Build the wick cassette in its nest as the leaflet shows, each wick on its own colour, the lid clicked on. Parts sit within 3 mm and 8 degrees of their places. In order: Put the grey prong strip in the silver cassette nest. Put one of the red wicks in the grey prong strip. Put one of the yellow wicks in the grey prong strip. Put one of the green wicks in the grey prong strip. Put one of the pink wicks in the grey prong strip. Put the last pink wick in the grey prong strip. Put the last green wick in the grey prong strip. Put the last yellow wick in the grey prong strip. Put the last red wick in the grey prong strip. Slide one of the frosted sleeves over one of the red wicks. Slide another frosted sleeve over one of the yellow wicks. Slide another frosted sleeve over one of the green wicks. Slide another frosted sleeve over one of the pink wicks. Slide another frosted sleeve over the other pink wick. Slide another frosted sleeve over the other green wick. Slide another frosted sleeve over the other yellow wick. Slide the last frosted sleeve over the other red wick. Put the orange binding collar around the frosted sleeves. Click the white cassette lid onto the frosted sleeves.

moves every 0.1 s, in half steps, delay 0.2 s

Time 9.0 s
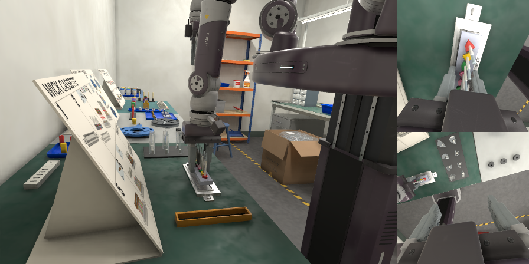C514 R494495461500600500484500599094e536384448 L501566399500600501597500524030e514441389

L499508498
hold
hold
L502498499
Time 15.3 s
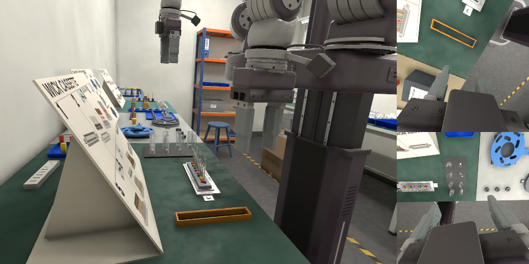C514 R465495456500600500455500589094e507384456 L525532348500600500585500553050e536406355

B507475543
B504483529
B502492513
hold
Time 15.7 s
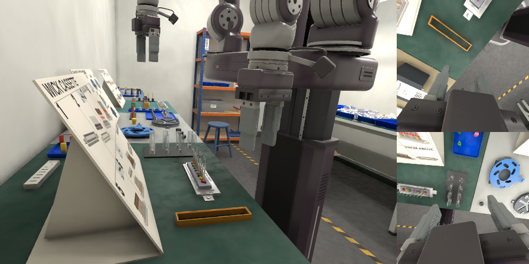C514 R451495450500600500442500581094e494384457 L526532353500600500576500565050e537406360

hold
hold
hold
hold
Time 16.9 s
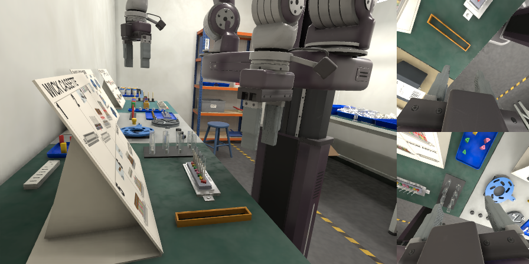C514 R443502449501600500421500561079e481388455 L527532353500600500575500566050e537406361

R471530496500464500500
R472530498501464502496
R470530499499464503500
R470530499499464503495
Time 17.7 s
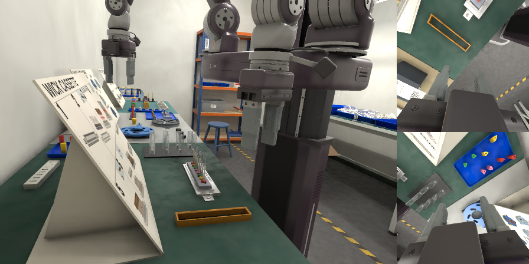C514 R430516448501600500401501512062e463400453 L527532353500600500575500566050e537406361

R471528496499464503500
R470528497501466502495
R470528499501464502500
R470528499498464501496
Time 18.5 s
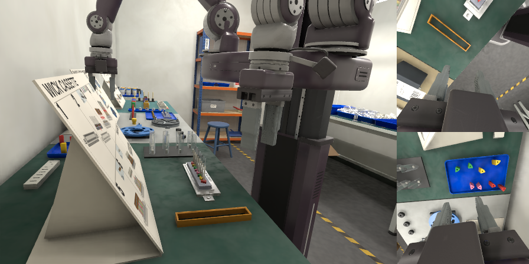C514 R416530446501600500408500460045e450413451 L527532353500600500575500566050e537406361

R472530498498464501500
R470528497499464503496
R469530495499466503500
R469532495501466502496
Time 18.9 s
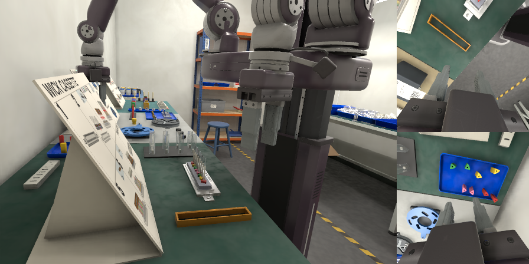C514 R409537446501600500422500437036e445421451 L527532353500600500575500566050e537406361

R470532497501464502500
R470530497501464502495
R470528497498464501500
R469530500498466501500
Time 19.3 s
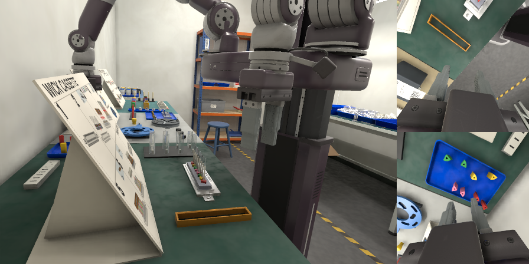C514 R402544445501600500442501419027e440430450 L527532353500600500575500566050e537406361

R470534499499476503500
R474538497501486502500
R479532497501494502500
R486524498
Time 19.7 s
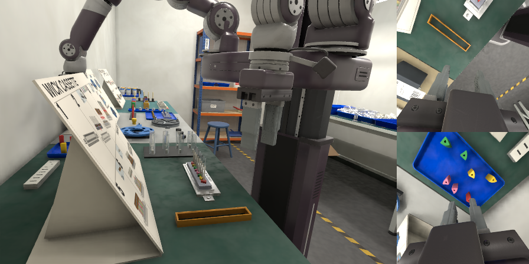C514 R396550445501600500459500409027e438437450 L527532353500600500575500566050e537406361

R495512498
hold
hold
hold
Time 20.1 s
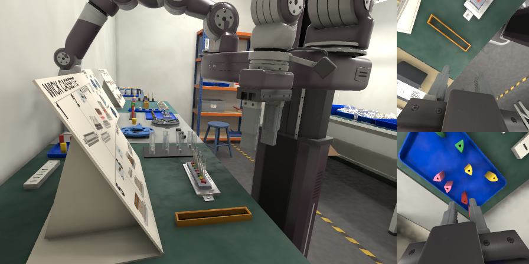C514 R392556444501600500462500408027e436444450 L526532353500600500575500566050e537406361

hold
hold
R502496499
hold
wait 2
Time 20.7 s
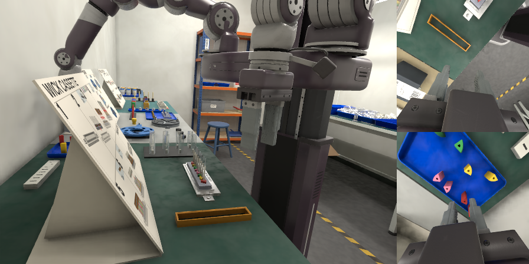C514 R392556444500600500461500408027e436444450 L527532353500600500575500566050e537406361

R502502499500504500503
R502508499500506500497
R502516499500508500500
R502520499500510500500
R504522498
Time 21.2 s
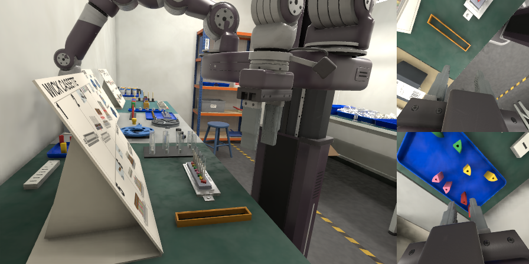C514 R392557444500600500459500409024e435446449 L527532353500600500575500566050e537406361

R502520499
R502516499
R502508499499500503503
hold
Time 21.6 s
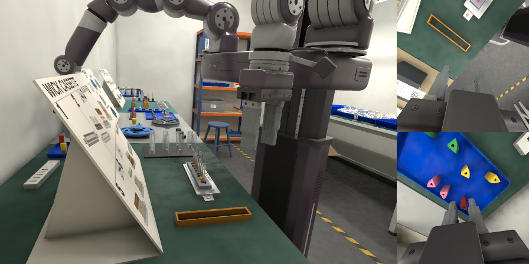C514 R392562443501600500455500411024e435450449 L527532353500600500575500566050e537406361

R503500501500500500495
hold
hold
hold
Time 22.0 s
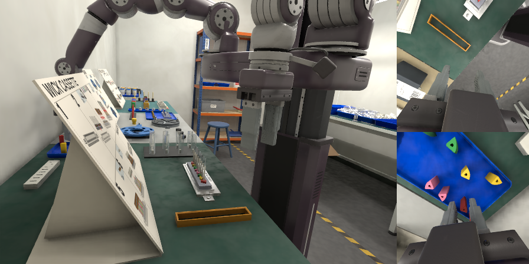C514 R392563443500600500455500411022e435451449 L527532353500600500575500566050e537406361

hold
R503496501500500500496
hold
R502498499500500500496
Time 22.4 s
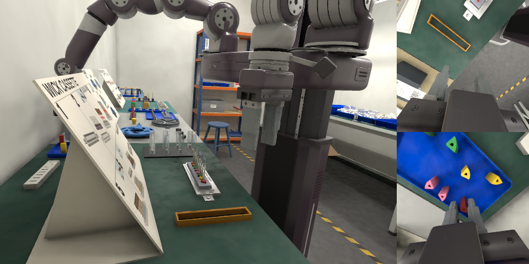C514 R392563443500600500455500411018e435451449 L527532353500600500575500566050e537406361

hold
R502498499500500500496
hold
R503498501501500502496
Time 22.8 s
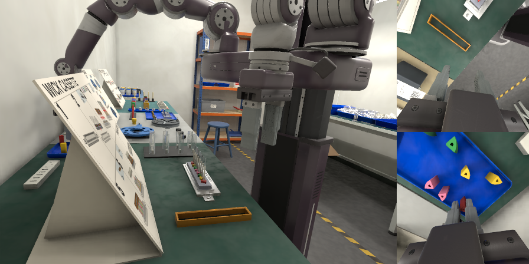C514 R392563443501600500455500411014e435451449 L527532353500600500575500566050e537406361

hold
R503498501500500500500
R502498499
hold
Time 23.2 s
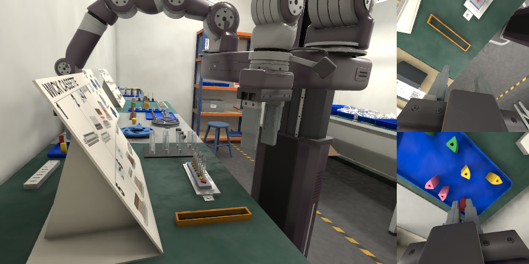C514 R392563443500600500455500411013e435451449 L527532353500600500575500566050e537406361

R502494499 L502494499
R503480501e498482501 L502482499e499482498
R503462501e498464501 L503464501e499466498
R502450499e500454500 L503452501e500454500
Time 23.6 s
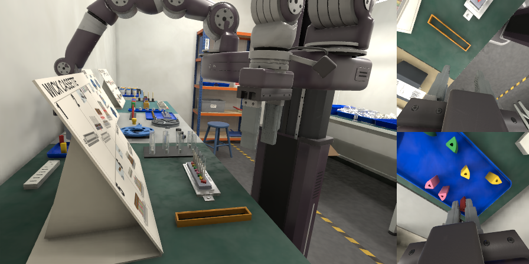C514 R392562443500600500455500411013e435449449 L526530353500600500575500566050e537404361

R504448500e500452500 L504448500e504450503
R503448501e500452500 L504450500e502452499
R502458499e498462501 L503460501e494460496
R502476499e497478499 L502476499e493476495
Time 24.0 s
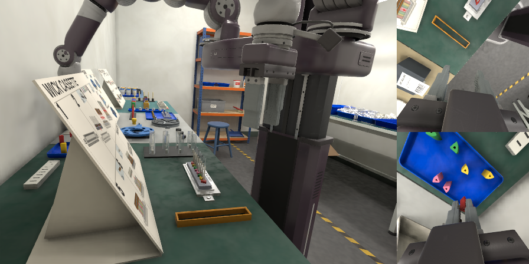C514 R392552443500600500455500411013e435441449 L527521353500600500575500566050e538397361

L502492499
hold
hold
hold
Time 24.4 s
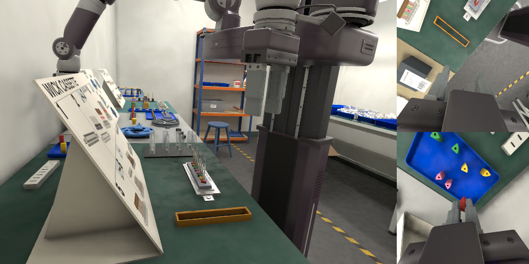C514 R392549443500600500455500411013e434436449 L527517353500600500575500566050e537391360

hold
R521486503500506500500
R541476507500512500500
R565468506500520500500
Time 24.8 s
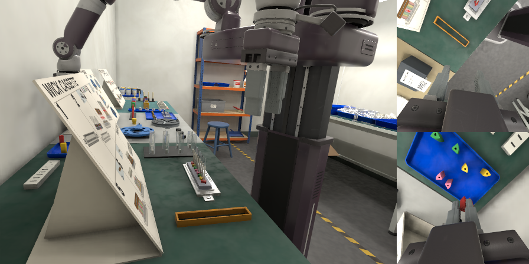C514 R394548444500600500454500411013e435434449 L527517353500600500575500566050e537391361

R585468505500524500500
R596478500500522500500
R598488497499520498500
R600494496501518497500
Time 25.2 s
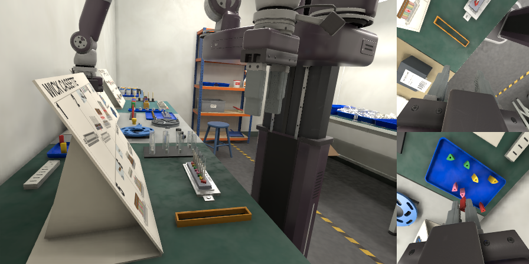C514 R407542445499600500442499418013e438424449 L527517353500600500575500566050e537391361

R600496496501518497500
R601496493499518498500
R603496492499518498500
R603496492499518498500e511488477 Le501500502
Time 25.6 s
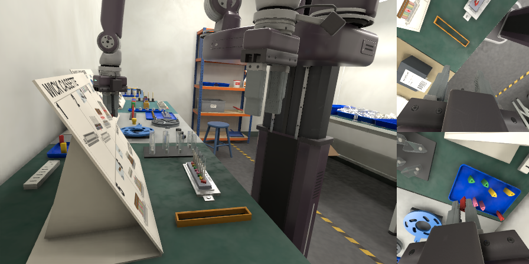C514 R430541444500600500430499428013e444415446 L527517353500600500575500566050e537391361

R599494490500518500500
R594494474500520500500
R592496460499522498500
R589498450499524498500
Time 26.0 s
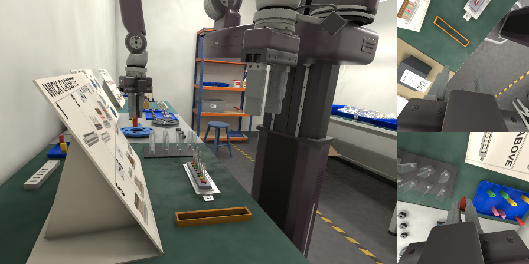C514 R449541442499600500422499437013e446414442 L527517353500600500575500566050e537391361

R587498445499524498500
R587498445497524499500
R587498445497524499500
R587498445497526499500
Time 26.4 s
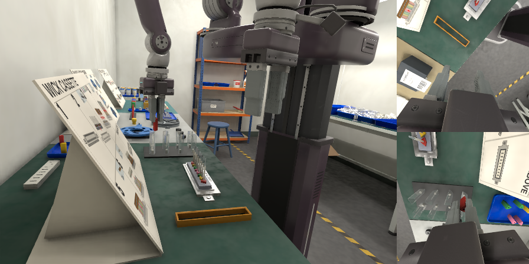C514 R469540430499600501411500454013e458415421 L527517352500600500575500566050e537391361

R583498446499524498500
R572500456498518496500
R560502464498514496500
R548506470496510497500
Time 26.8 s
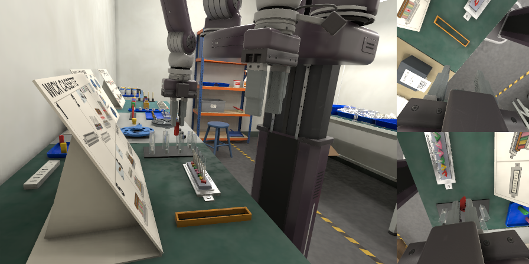C514 R485540420499600501405499468013e473416406 L527517352500600500575500566050e537391361

R541508474497508499500
R532506480499506498500
R526504485
hold
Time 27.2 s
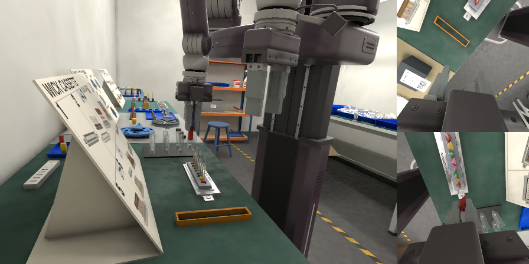C514 R495541414499600500403499475013e487417398 L527517352500600500575500566050e537391361

R504500498
hold
hold
hold
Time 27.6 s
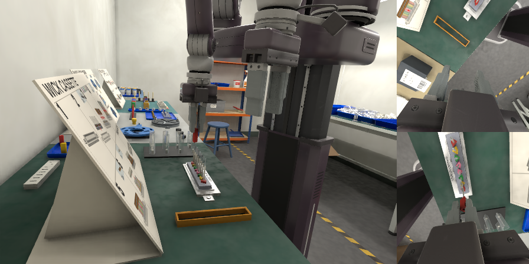C514 R497542413500600500403500476013e492417396 L527517352500600500575500566050e537391361

hold
R501500502
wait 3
R501502502
R500504500
R500506500
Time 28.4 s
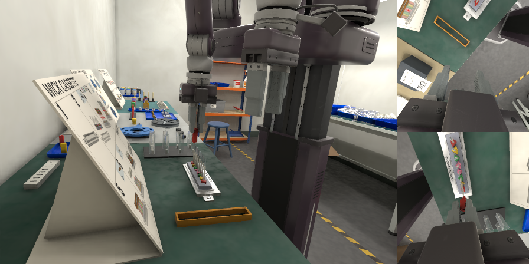C514 R497542412500600500403500476013e491417396 L527517352500600500575500566050e537391361

R501506502
hold
hold
hold
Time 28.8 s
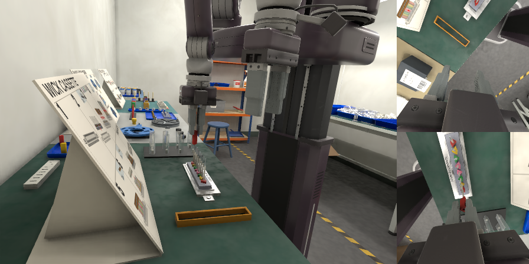C514 R497544412500600500403500476013e491419395 L527517352500600500575500566050e537391361

R500498500
hold
R500502500
R501506502
R501508502
R501506502
R501506502
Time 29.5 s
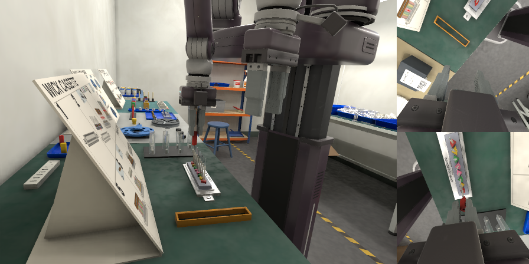C514 R497544412500600500403500476013e491420395 L527517352500600500575500566050e537391361

R501506502
hold
hold
hold
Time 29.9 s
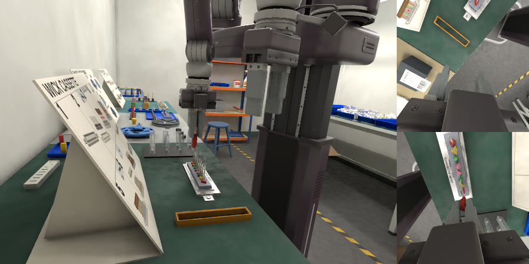C514 R497546412500600500403500476013e491421395 L527517352500600500575500566050e537391361

R500502500
R500504500
R501506502
R503510501
R503512501
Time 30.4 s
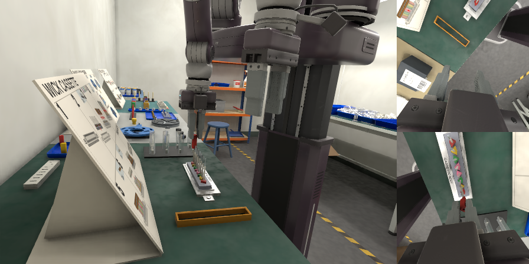C514 R497547412500600500403500476013e491422394 L527517352500600500575500566050e537391361

R501512502
R501516502
R501520502
R502520504
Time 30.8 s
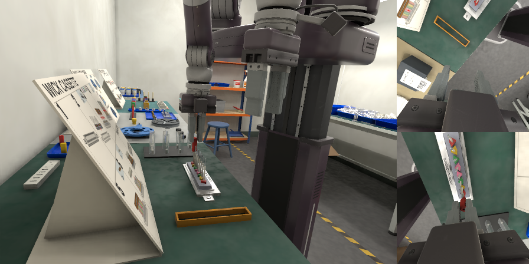C514 R497550412500600500403500476013e491426394 L527517352500600500575500566050e537391361

R502518504
R501520502
R501520502
R501516502
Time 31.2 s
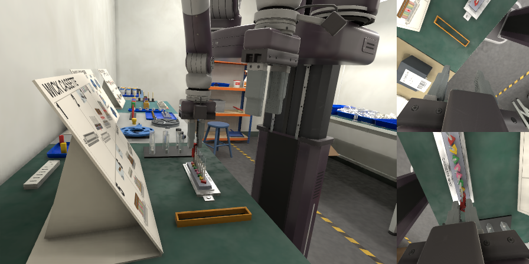C514 R497554412500600500403500476013e491430393 L527517352500600500575500566050e537391361

R501512502
hold
hold
hold
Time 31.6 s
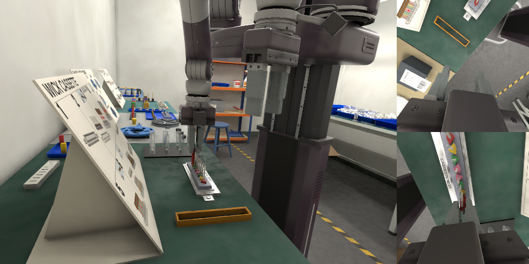C514 R497558412500600500403500476013e491434392 L527517352500600500575500566050e537391361

R501500502
R501502502500502500514
R501500502500502500509
R501500502500500500500
hold
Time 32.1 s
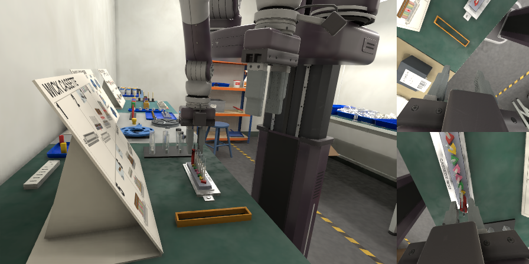C514 R497558412500600500403500477024e491434392 L527517352500600500575500566050e537391361

hold
hold
R501488502
R501474502
R499460503
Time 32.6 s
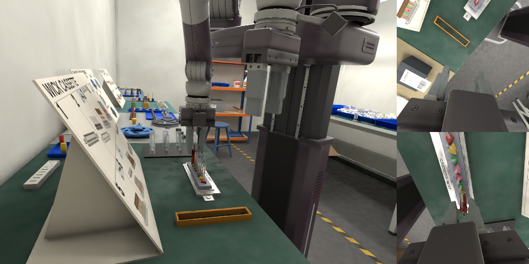C514 R497558412500600500403500476022e491433392 L527517352500600500575500566050e537391361

R495450507500500500505
R467450523500506500500
R438458541500512500497
R420474555500520500500
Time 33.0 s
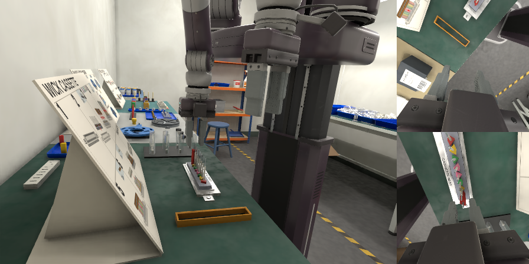C514 R496549413500600500403500477027e487423396 L527517352500600500575500566050e537391361

R415486559500526500500
R417494558501530502500
R417496558501532502500
R415496559501532502500
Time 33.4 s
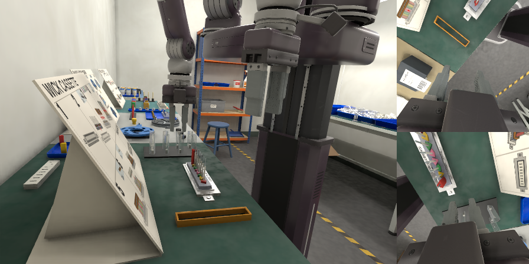C514 R479544423501600499400501492024e464419413 L527517353500600500575500566050e537391361

R413496560503530501500
R416498561504530503500
R414500557502530504500
R411504532501528502500
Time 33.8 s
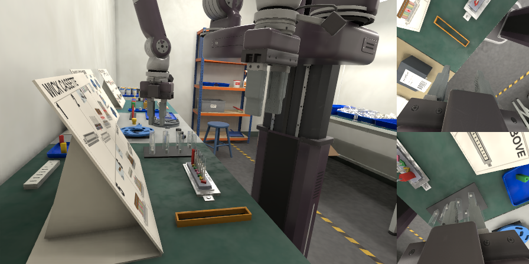C514 R463543434501600499401501512024e452417429 L527517353500600500575500566050e537391361

R406506503503526501500
R402506490503526501500
R400504486501524502500
R400504486499524503500
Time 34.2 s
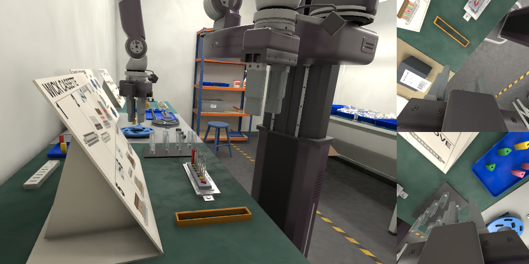C514 R441544440500600500406500534024e444418441 L527517353500600500575500566050e537391361

R402504485501524502500
R403506483500522500500
R405508477500522500500
R410518466499520503500
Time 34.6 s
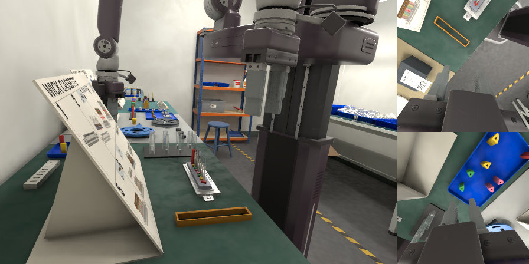C514 R420546437501600500414500550024e440423442 L527517353500600500575500566050e537391361

R416528456499516503500
R433534457501512502500
R449532467501508502500
R469528482
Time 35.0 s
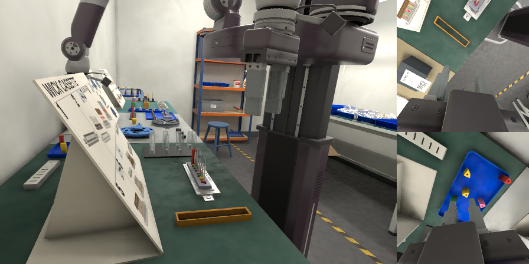C514 R401551429501600500421501562024e437437439 L527517353500600500575500566050e537391361

R486520494
R496510500
R500502500499500503500
hold
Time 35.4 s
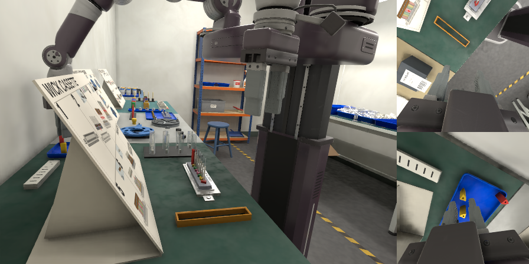C514 R395556426501600500423501564024e436445438 L527517353500600500575500566050e537391361

hold
hold
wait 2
R504496498
hold
